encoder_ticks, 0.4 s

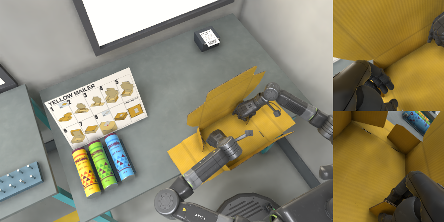R joints 50 28 -46 78 79 -75 -53, 512 -116 815, 0 0 -100, 12 99 0, 0, tips 15 27 123, 20 39 121, 5 39 121, -12 47 122, -28 88 109. L joints 68 41 -72 125 47 -88 84, 419 89 921, -11 -19 -98, -99 -5 12, 18, tips 15 -32 123, 21 -64 125, 4 -65 125, -12 -67 122, -28 -69 109. Torso joints 288. Base. Camera 94 471 2112, 44 -17 -88, -43 -90 -4
2618,2371,1524,2931,2944,1192,1443,0,15,27,123,20,39,121,5,39,121,-12,47,122,-28,88,109,2826,2511,1229,3465,2585,1045,3006,18,15,-32,123,21,-64,125,4,-65,125,-12,-67,122,-28,-69,109,288,0,0,2048

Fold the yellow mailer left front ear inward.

2610,2368,1522,2920,2944,1199,1431,0,18,56,112,19,30,116,5,38,121,-12,47,122,-28,88,110,2817,2629,1261,3381,2617,1180,2872,24,15,-27,124,21,-66,126,4,-66,126,-12,-67,122,-28,-69,109,287,0,0,2048
